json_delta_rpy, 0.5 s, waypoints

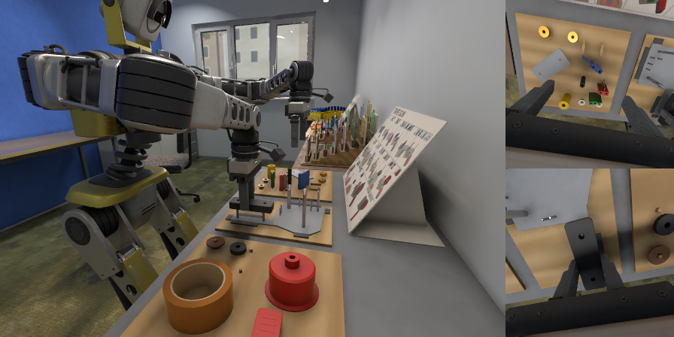R 346 -27 52, 0 0 -100, 1 -100 0, 35. L 435 243 162, 0 0 -100, -7 -100 0, 110. Base. Camera 542 -583 323, -29 91 -30, 95 30 -2

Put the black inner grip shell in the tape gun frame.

{"right": {"position": {"x": -2.7, "y": -0.9, "z": -3.2}, "rotation": {"roll": -0.2, "pitch": -0.5, "yaw": 0.0}, "grip": 0.00}, "left": {"position": {"x": -0.2, "y": 0.1, "z": -0.2}}}
